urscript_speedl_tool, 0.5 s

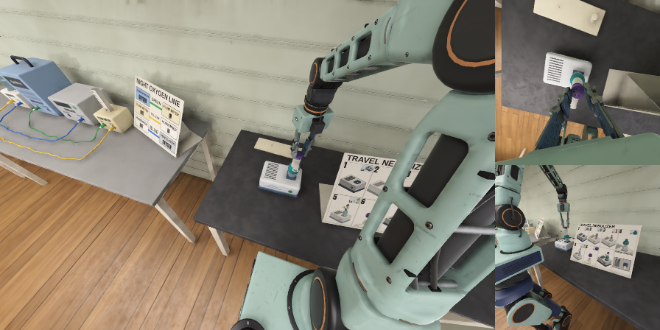R 193 474 433, 0 100 0, 98 0 22, 29. Base. Camera 708, 0 79 62, 100 0 0

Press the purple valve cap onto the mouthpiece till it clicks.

speedl(in_tool([0.000, 0.001, 0.008, 0.00, 0.00, 0.00]), a=5)
rq_move(255)
set_base([0.000, 0.000, 0.000])
